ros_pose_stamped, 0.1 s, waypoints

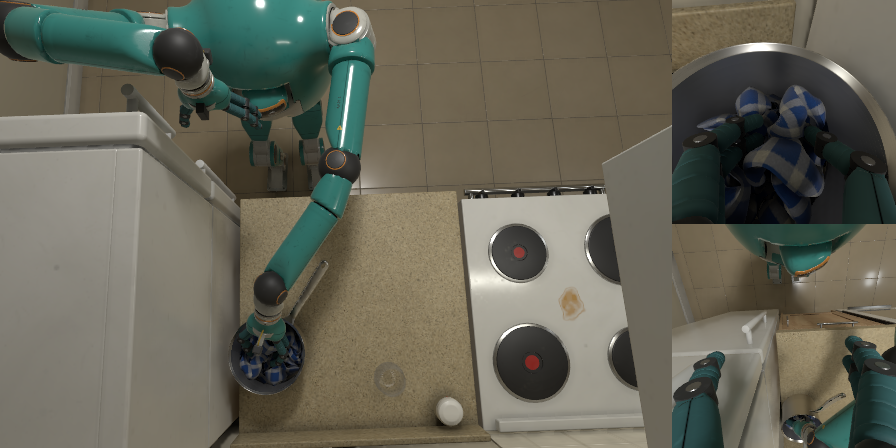R 301 -42 336, 0 0 -100, 0 100 0, 126, tips 0 -75 146, 12 74 147, -12 74 147. L 789 -7 68, 64 -21 -74, -30 -95 1, 44, tips 0 31 145, 12 -30 146, -12 -30 146. Camera 684 184 1152, -19 0 -98, 4 100 -1
right_pose: {position: {x: 0.3011, y: -0.0425, z: 0.3357}, orientation: {x: 0.001, y: 1.000, z: 0.001, w: 0.000}}
right_gripper: {position: 0.1261}
right_thumb: {thumb_x: 0.0000, thumb_y: -0.0749, thumb_z: 0.1456}
right_index: {index_x: 0.0115, index_y: 0.0736, index_z: 0.1467}
right_middle: {middle_x: -0.0115, middle_y: 0.0736, middle_z: 0.1467}
left_pose: {position: {x: 0.7891, y: -0.0074, z: 0.0681}, orientation: {x: 0.922, y: -0.138, z: 0.357, w: 0.059}}
left_gripper: {position: 0.0440}
left_thumb: {thumb_x: 0.0000, thumb_y: 0.0309, thumb_z: 0.1453}
left_index: {index_x: 0.0115, index_y: -0.0302, index_z: 0.1463}
left_middle: {middle_x: -0.0115, middle_y: -0.0302, middle_z: 0.1463}

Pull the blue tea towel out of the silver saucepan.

right_pose: {position: {x: 0.3013, y: -0.0428, z: 0.3357}, orientation: {x: 0.000, y: 1.000, z: 0.001, w: 0.000}}
left_pose: {position: {x: 0.7893, y: -0.0093, z: 0.0678}, orientation: {x: 0.922, y: -0.137, z: 0.356, w: 0.059}}
left_gripper: {position: 0.0307}
left_thumb: {thumb_x: 0.0000, thumb_y: 0.0237, thumb_z: 0.1452}
left_index: {index_x: 0.0115, index_y: -0.0233, index_z: 0.1463}
left_middle: {middle_x: -0.0115, middle_y: -0.0234, middle_z: 0.1463}
